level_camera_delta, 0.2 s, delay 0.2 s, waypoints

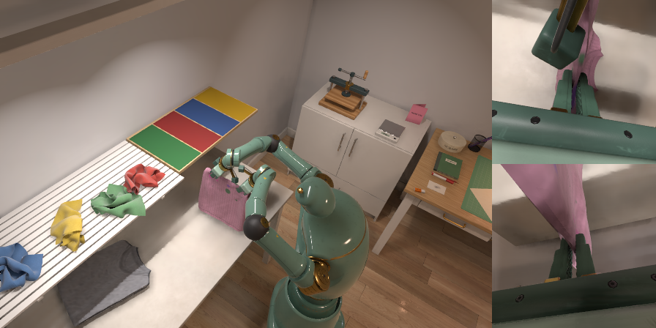R -59 1227 1153, -41 86 30, -59 0 -81, 7. L 69 1223 1064, -45 83 32, 59 1 81, 8. Base. Camera 2302, 5 70 71, 100 -8 0

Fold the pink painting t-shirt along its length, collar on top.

R508444511499501499497 L512441513500502497499 B500500500
